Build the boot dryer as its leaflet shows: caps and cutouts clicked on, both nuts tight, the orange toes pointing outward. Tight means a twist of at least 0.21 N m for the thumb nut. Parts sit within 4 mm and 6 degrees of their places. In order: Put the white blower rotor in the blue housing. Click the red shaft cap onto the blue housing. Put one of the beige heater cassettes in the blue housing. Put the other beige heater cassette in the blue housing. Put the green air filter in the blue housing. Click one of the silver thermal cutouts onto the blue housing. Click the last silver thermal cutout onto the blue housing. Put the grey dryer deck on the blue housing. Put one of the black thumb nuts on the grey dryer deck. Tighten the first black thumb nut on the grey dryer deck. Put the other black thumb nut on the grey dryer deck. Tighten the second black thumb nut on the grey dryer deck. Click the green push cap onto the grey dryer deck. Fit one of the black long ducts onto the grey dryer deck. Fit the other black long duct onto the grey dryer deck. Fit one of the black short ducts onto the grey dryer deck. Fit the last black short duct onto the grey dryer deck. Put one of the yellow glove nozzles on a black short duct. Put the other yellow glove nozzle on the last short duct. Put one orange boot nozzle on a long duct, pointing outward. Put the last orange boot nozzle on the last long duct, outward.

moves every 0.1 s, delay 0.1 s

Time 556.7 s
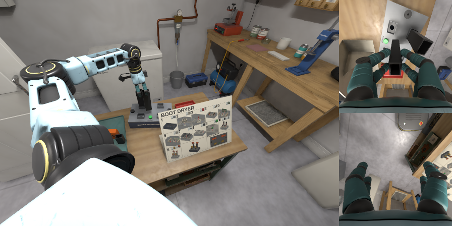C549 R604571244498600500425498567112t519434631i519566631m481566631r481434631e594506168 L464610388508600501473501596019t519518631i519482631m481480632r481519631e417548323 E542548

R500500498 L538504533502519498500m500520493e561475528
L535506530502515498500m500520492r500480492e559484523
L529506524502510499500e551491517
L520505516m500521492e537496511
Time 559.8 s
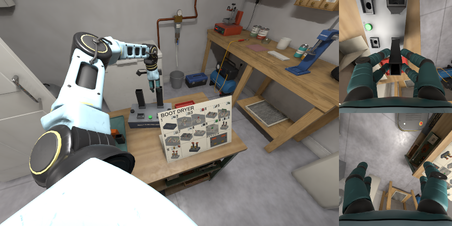C549 R604571244497600500425498567112t519434631i519566631m481566631r481434631e594506168 L480615402509600501498499600019t519518631i519482631m481481631r481519631e444538335 E542548

L500504499
L500505499m500528487r500472487
L500507498
L499507498
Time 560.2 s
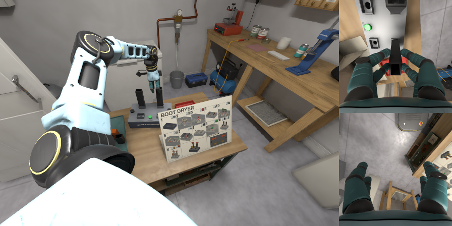C549 R604571244497600500425498567112t519434631i519566631m481566631r481434631e594506168 L480617402509600501498499600019t519518631i519482631m481481631r481519631e446537335 E542548

L499507498
L499507498
L500506498
L500506498m500529486r500471486
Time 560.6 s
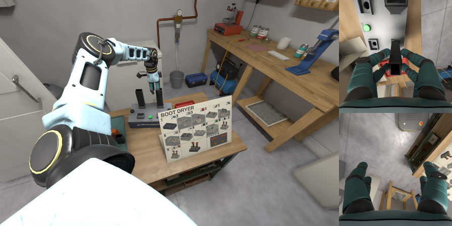C549 R604570244497600500425498567112t519434631i519566631m481566631r481434631e594506168 L480619402509600501498499600019t519518631i519482631m481481631r481519631e446538335 E542548

hold
hold
hold
Lr500470486
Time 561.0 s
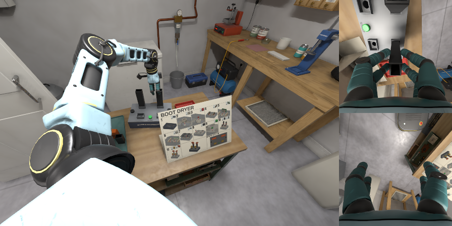C549 R604571244497600500425498567112t519434631i519566631m481566631r481434631e594506169 L480620402509600502498499600019t519518631i519482631m481481631r481519631e446539336 E542548

Lm500530486
hold
Lr500470485
Lm500530485
Lr500469485
L499500499
L499499499m500531485
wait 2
L499499498r500468484
hold
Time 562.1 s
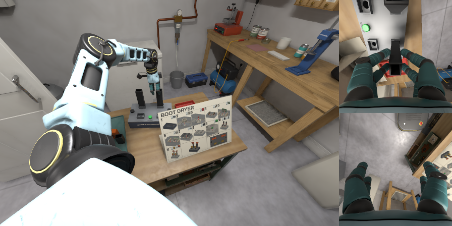C549 R604571244497600500425498567112t519434631i519566631m481566631r481434631e594506168 L480620402509600501498499600019t519518631i519482631m481481631r481519631e446539336 E542548

hold
Lm500532484
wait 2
Lr500467483
L500500499
Lm500533484
hold
L500500498
Lm500533483r500466483
hold
Lr500466482
Lt500509500i500491500m500525487r500475486
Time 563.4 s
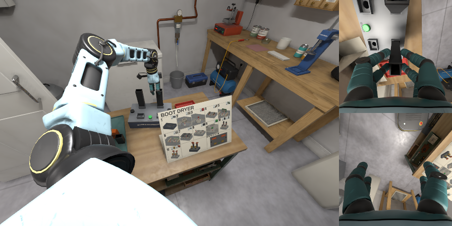C549 R604571244497600500425498567112t519434631i519566631m481566631r481434631e594506168 L480620402509600501498499600019t519518631i519482631m481481631r481519631e446539336 E542548

Lm500523487r500477487
Lm500522488r500478488
Li500496500m500520489r500479489
Lm500519490r500480490
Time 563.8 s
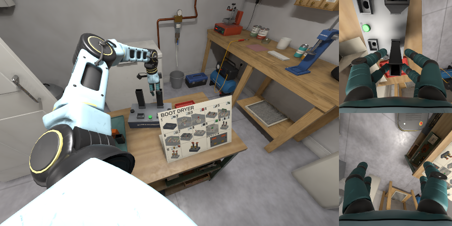C549 R604571244497600500425498567112t519434631i519566631m481566631r481434631e594506168 L480621402509600501498499600036t519527631i519474631m481481630r481519630e446539335 E542548

Lm500518491r500482491
Lm500517492r500483492
Lm500515493r500485493
Lm500514494r500486494
Lm500513495r500487495
Lm500512496r500489496
Lm500511497r500490497
Lm500509497r500492497
Lm500508498r500493498
Lm500507499r500494499
Lm500505499r500495499
Lm500504500r500497500
Lm500503500r500498500
Lt500504500i500495500m500497500r500503500
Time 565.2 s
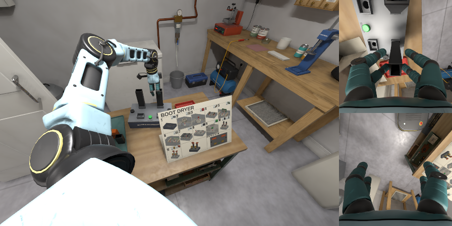C549 R604570244497600500425498567112t519434631i519566631m481566631r481434631e594506168 L480621402509600501498499600037t519527631i519474631m481480630r481521630e446539335 E542548

Lm500495500r500505500
Li500496500m500493501r500506501
Lm500492501r500507501
Lm500493501r500506501
hold
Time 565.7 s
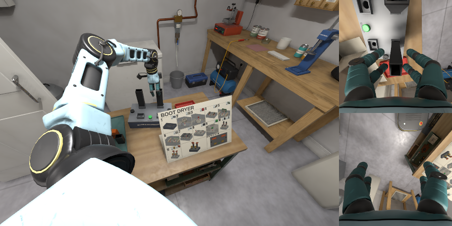C549 R604571244497600500425498567112t519434631i519566631m481566631r481434631e594506168 L480621402509600501498499600045t519530631i519469631m481474631r481526631e446539335 E542548

Lr500503500
hold
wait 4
L500492499
L500484498
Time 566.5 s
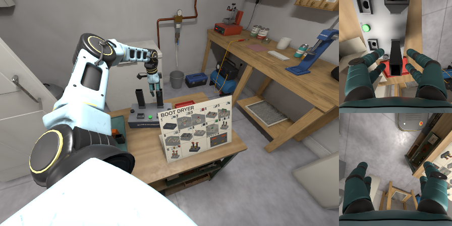C549 R604571244497600500425498567112t519434631i519566631m481566631r481434631e594506168 L480621402509600501498499600045t519531631i519469631m481469631r481531631e446539335 E542548

L500476498
L499472496
L493475486500500501500
L486481474500499502500
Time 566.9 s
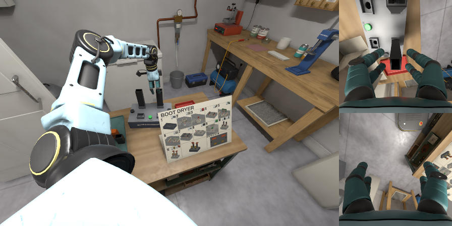C549 R604571244497600500425498567112t519434631i519566631m481566631r481434631e594506168 L480615402509600501498499600045t519531631i519469631m481469631r481531631e445536335 E542548

L479490461499499503500
L475498451499498503500
L472503445499499504500e444506474
L471507442499499504500t500497500i500503500m500503500r500497500e443515471
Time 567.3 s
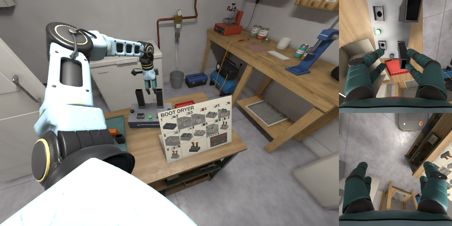C549 R604571244497600500425498567112t519434631i519566631m481566631r481434631e594506168 L475610393506600502497498600045t519531631i519469631m481469631r481531631e433531329 E542548

L471512443499499504500t500494499i500509499m500508499r500492499e451512470
L470518446498499503500t500497500i500503500m500503500r500497500e466495472
L467526451498498503500t500492498i500511497m500511497r500489498
L463531456498498504500t500501500i500498500m500499500r500501500
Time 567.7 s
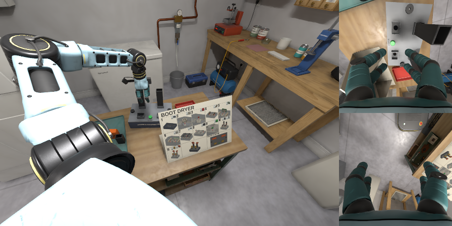C549 R604570244497600500425498567112t519434631i519566631m481566631r481434631e595506168 L466614376503600502496498600036t519526631i519474631m481474631r481526630e417534320 E542548

L461534459498497504500
L460534461498497504500r500505501
L460534462499497503500m500497501r500503501
L459535463499497503500
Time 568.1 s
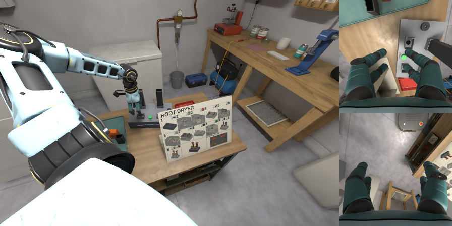C549 R604571244497600500425498567112t519434631i519566631m481566631r481434631e594506169 L454624364499600501493499600037t519527631i519474631m481474630r481526630e414527314 E542548

L459536463499497503500
L460537463499497504500
L462539465
L466540467500498503500
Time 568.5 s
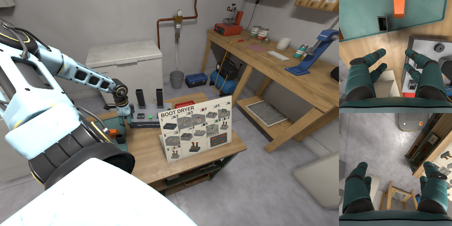C549 R604571244497600500425498567112t519434631i519566631m481566631r481434631e594507169 L442636353496600500490500600038t519527631i519473631m481473631r481528631e414523312 E542548

L473536474
L482529482
L490517490
hold
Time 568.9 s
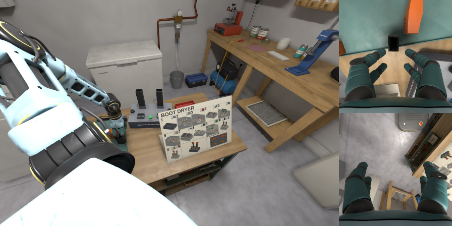C549 R604571244497600500425498567112t519434631i519566631m481566631r481434631e594506169 L433648344494600500488500599038t519527631i519473631m481473631r481528631e415526314 E542548

hold
hold
L500500499
hold
hold
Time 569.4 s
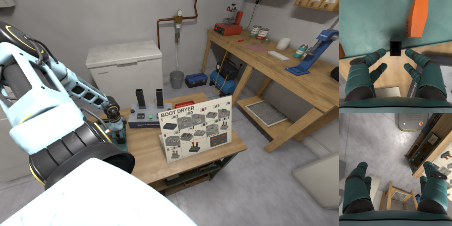C549 R604571244497600500425498567112t519434631i519566631m481566631r481434631e594506169 L431650343493600500488500599038t519527631i519473631m481473631r481528631e414527315 E542548

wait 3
L500506499
L500513500
L500519500
L500520500
